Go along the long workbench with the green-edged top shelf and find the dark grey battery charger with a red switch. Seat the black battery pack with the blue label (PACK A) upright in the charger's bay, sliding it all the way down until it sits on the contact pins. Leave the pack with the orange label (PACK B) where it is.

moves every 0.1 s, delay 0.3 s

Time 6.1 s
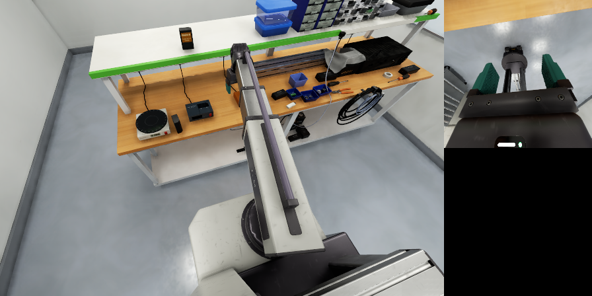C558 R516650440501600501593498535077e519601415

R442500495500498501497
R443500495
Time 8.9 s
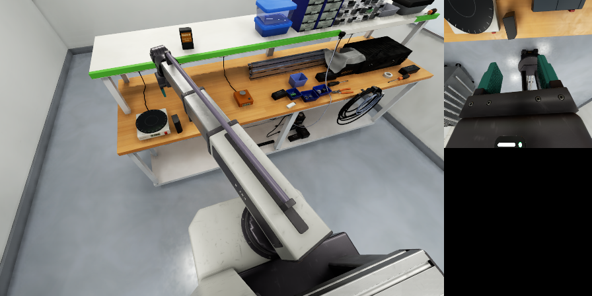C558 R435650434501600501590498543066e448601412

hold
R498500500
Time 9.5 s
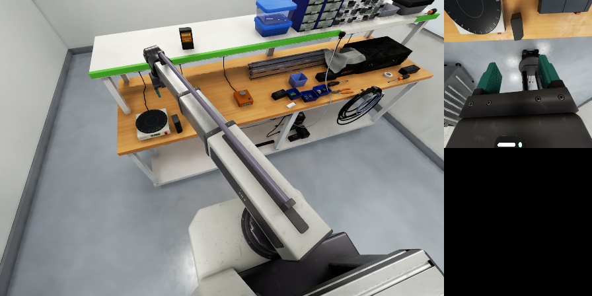C558 R431650434501600501590499543069e445601412

hold
R500500500
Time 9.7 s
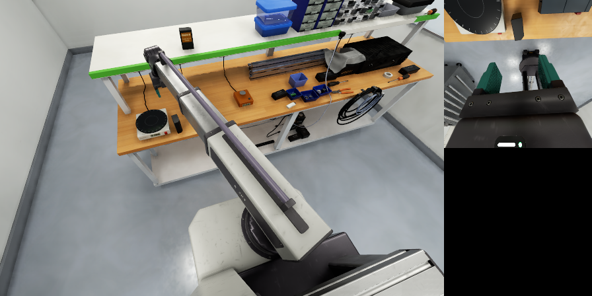C558 R431650433501600501590499543069e445601412

hold
hold
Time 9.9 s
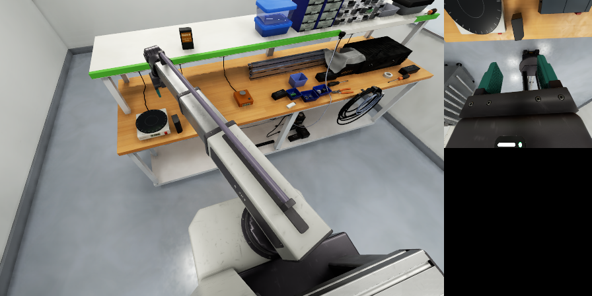C558 R431650434501600501590499543065e445601412

R500501500
R500504500e499504501
R500510500e499510501
R500516500e499515501
R500521500e499521501
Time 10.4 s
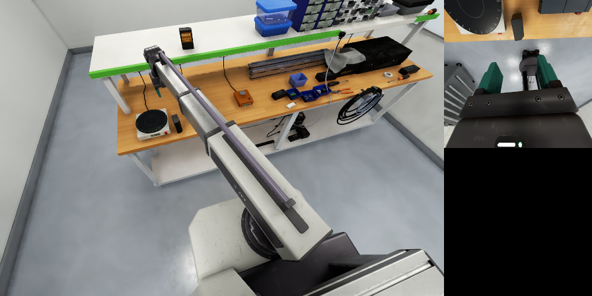C558 R431650434501600501590499543065e445601412

R500525500e499523501
R500529500e499525501
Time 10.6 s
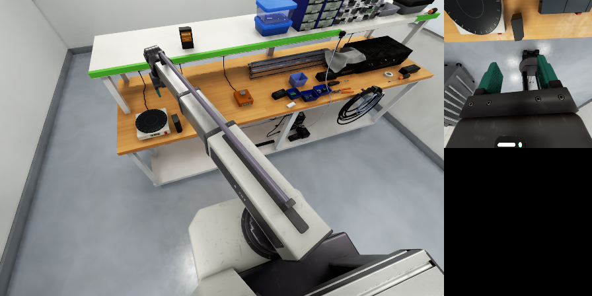C558 R431650434501600501590499543065e445601412

R500532500e499525501
R500532500e499525501
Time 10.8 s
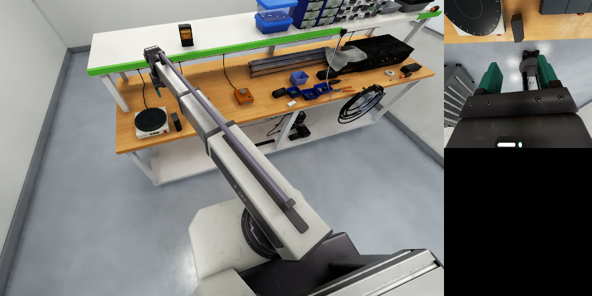C558 R431650434501600501590499543065e445602412

R500531500e499525501
R500533500e499525501
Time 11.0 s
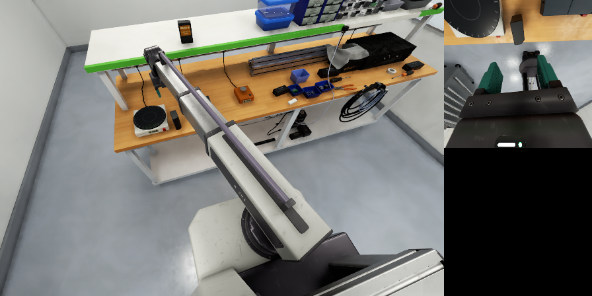C558 R431650434501600501590499543065e445601412

R500532500e499525501
R500532500e499525501
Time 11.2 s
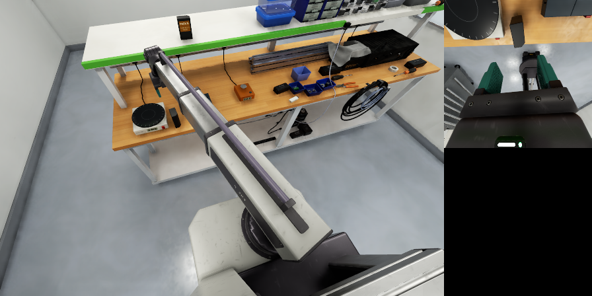C558 R431650434501600501590499543065e445602412

R500532500e499525501
R500532500e499525501
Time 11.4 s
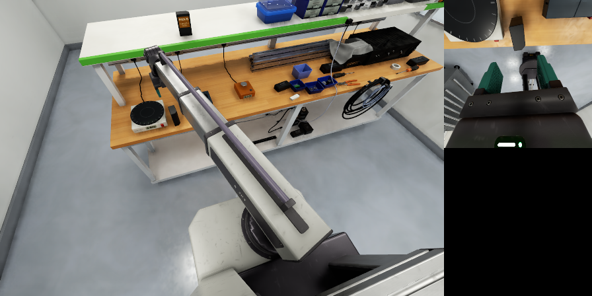C558 R431650434501600501590499543065e445601412

R500531500e499525501
R500532500e499525501
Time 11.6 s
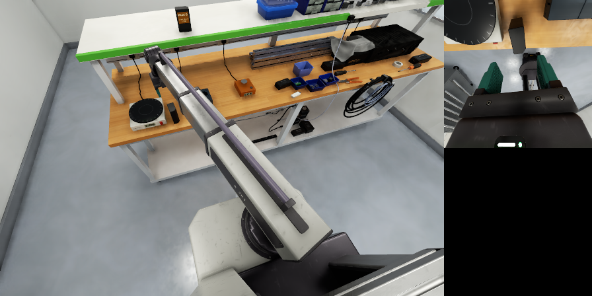C558 R431650434501600501590499543065e445602412

R500532500e499525501
R500532500e499525501
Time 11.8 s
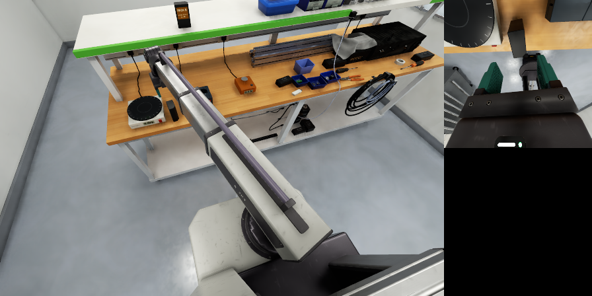C558 R431650434501600501590499543065e445602412

R500531500e499525501
R500532500e499525501
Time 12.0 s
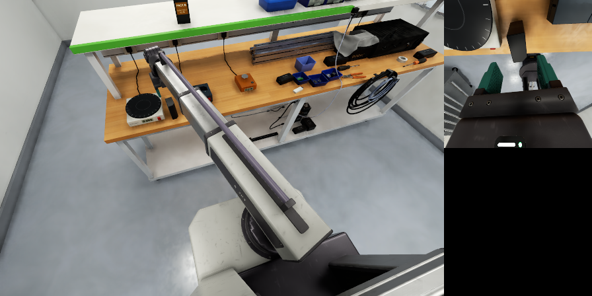C558 R431650434501600501590499543065e445602412

R500532500e499525501
R500531500e499525501
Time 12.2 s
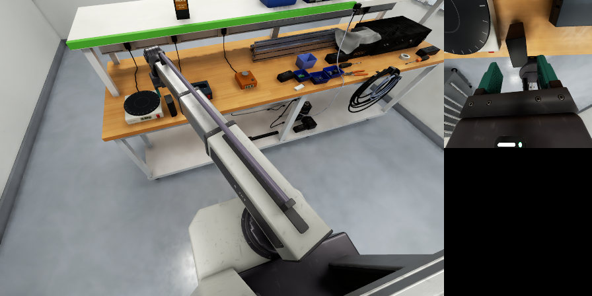C558 R431650434501600501590499543065e445602412

R500531500e499525501
R500529500e499525501
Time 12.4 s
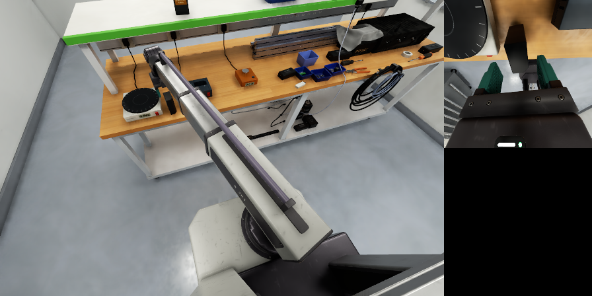C558 R431650434501600501590499543065e445602412

R500525500e499525501
R500519500e499519501
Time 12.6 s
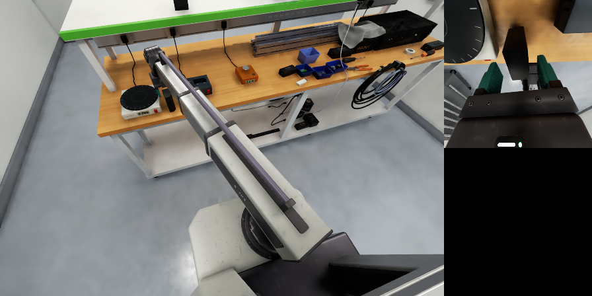C558 R431650434501600501590499543065e445602412

R500511500
R500504500
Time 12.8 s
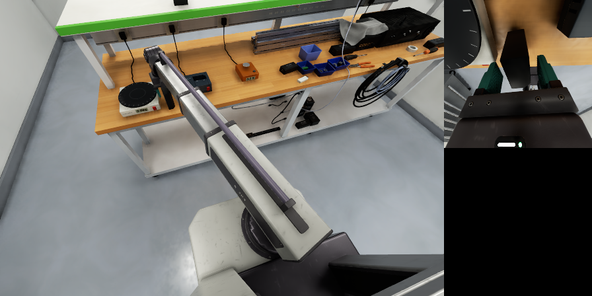C558 R431650433501600501590499543065e445602412

hold
hold
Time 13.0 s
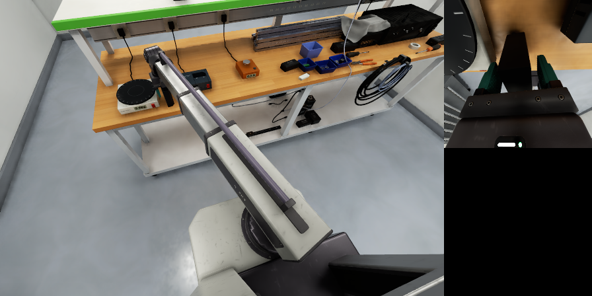C558 R431650433501600501590499543065e445601412

R500500500500500500460
R500500500500500500460
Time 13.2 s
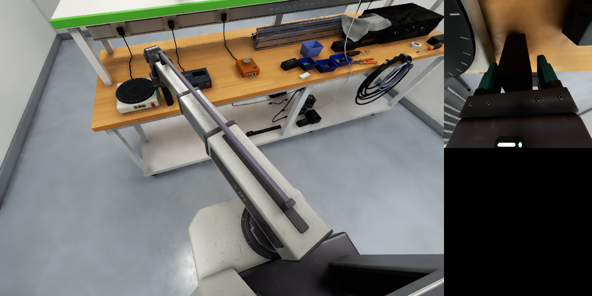C558 R431650434501600501590499543065e445601412

R500500500500500500460
hold
R500500500500500500460
